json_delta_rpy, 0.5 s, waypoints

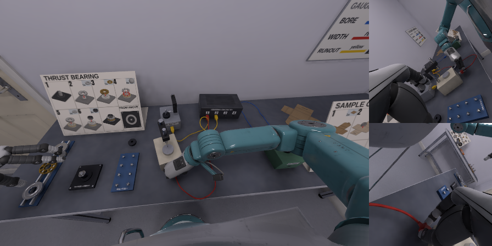R 308 -3 41, 18 7 -98, -18 98 3, 2, tips 16 35 124, 16 60 125, 7 45 63. L 311 338 219, 12 -32 -94, -32 88 -34, 96, tips 15 12 123, 21 -106 124, 4 -106 125. Base. Camera 135 -12 539, 65 -10 -75, -16 -99 0

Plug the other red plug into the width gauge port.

{"right": {"position": {"x": 5.5, "y": 0.0, "z": -0.2}, "rotation": {"roll": -0.5, "pitch": -0.7, "yaw": -0.8}, "grip": 0.00, "thumb": {"thumb_x": 4.5, "thumb_y": 29.1, "thumb_z": -13.1}, "index": {"index_x": 5.6, "index_y": -27.4, "index_z": -13.6}, "middle": {"middle_x": -0.1, "middle_y": -0.5, "middle_z": 0.3}}, "left": {"position": {"x": 0.1, "y": 0.2, "z": -0.1}}}
